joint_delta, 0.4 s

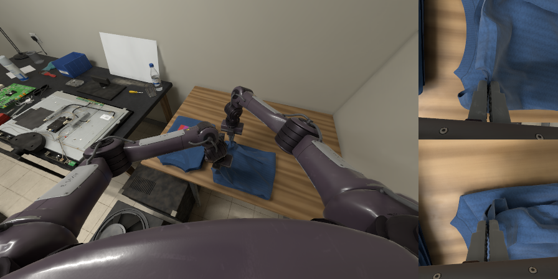R joints 65 14 -66 38 -84 -32 134, 591 -176 90, -4 -8 -100, -42 -90 9, 3. L joints 61 9 -86 87 -71 -36 133, 427 -93 110, 19 -20 -96, -43 -90 10, 3. Torso joints 838. Base. Head -5 54. Camera 130 -8 739, 58 -5 -81, -9 -100 0

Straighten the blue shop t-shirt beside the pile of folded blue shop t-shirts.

R492462555436500442461502 L487521499505524511477501 T502 B500500500
